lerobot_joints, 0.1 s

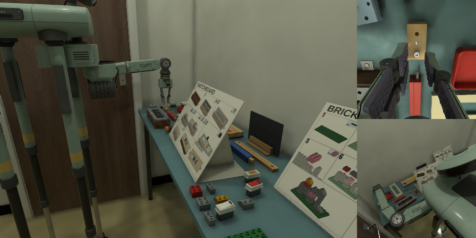R joints -92 95 86 92 84 94 89, 611 388 836, 0 -1 -100, 100 0 0, 22. Torso joints 601. Base. Camera 255 -994 1184, 29 90 -32, 95 -31 -1
{"j1.pos": -91.5, "j2.pos": 95.2, "j3.pos": 86.0, "j4.pos": 92.0, "j5.pos": 84.4, "j6.pos": 93.8, "j7.pos": 89.2, "grip.pos": 18, "t1.pos": 601.5, "forward.pos": 0.0, "left.pos": 0.0, "turn_left.pos": 0.0}

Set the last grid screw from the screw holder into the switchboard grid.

{"j1.pos": -91.7, "j2.pos": 94.9, "j3.pos": 86.3, "j4.pos": 92.5, "j5.pos": 84.9, "j6.pos": 93.3, "j7.pos": 89.0, "grip.pos": 18, "t1.pos": 601.5, "forward.pos": 0.0, "left.pos": -0.1, "turn_left.pos": 0.0}
